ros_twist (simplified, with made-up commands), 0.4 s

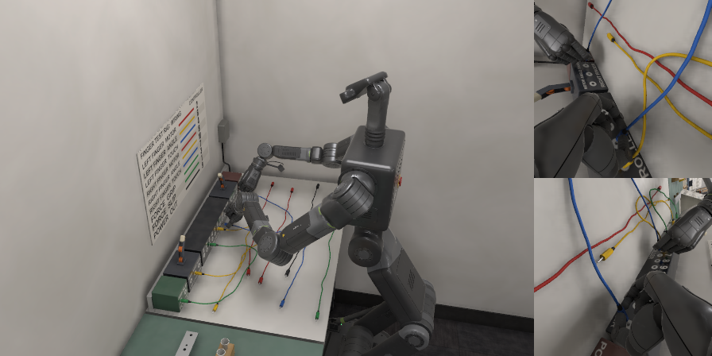R 585 -273 35, 57 -1 -82, -20 97 -16, 1, tips 19 35 107, 18 57 108, 6 45 63, -10 43 56, -22 42 50. L 555 -28 34, 55 26 -80, -20 96 17, 0, tips 16 -36 106, 20 -57 108, 7 -45 63, -10 -43 55, -22 -42 50. Base. Camera -180 1482 1296, 29 -80 -53, -94 -34 -1

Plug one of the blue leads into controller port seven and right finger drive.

right_twist: {linear: {x: 0.015, y: 0.003, z: -0.002}, angular: {x: -0.01, y: 0.04, z: 0.04}}
right_gripper: {position: 0.000}
right_thumb: {thumb_x: 0.000, thumb_y: 0.000, thumb_z: 0.000}
right_index: {index_x: 0.000, index_y: 0.000, index_z: 0.000}
right_middle: {middle_x: 0.000, middle_y: 0.000, middle_z: 0.000}
right_ring: {ring_x: 0.000, ring_y: 0.000, ring_z: 0.000}
right_little: {little_x: 0.000, little_y: 0.000, little_z: 0.000}
left_twist: {linear: {x: 0.015, y: 0.002, z: -0.001}, angular: {x: 0.00, y: 0.01, z: 0.03}}
left_gripper: {position: 0.001}
left_thumb: {thumb_x: 0.004, thumb_y: 0.001, thumb_z: -0.001}
left_index: {index_x: 0.000, index_y: 0.000, index_z: 0.000}
left_middle: {middle_x: 0.000, middle_y: 0.000, middle_z: 0.000}
left_ring: {ring_x: 0.000, ring_y: 0.000, ring_z: 0.000}
left_little: {little_x: 0.000, little_y: 0.000, little_z: 0.000}
cmd_vel: {linear: {x: 0.000, y: 0.000}, angular: {z: 0.000}}
